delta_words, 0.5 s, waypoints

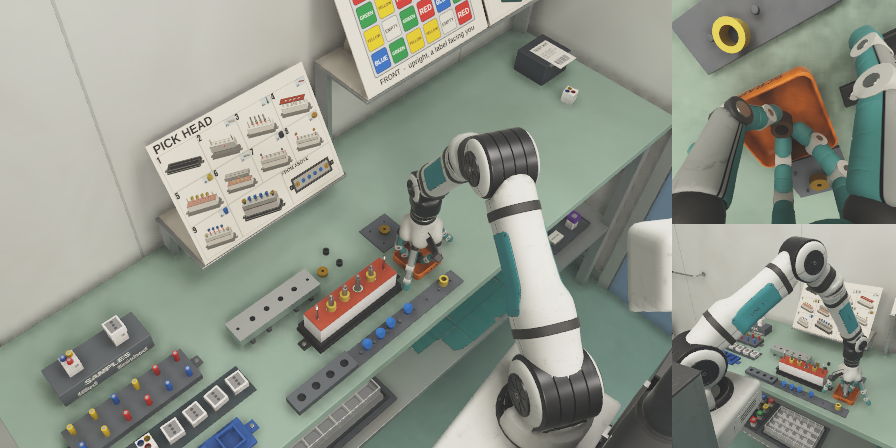R 195 1385 1024, 0 100 0, -78 0 62, 17, tips 0 -17 146, 89 -29 145, 8 12 146, -11 13 146, -94 -31 144. Camera 1409, 0 78 63, 100 0 0

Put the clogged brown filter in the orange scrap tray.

R down 3 tipaway 0 open 7t500496500i504499498m503504500r497503500l495499498
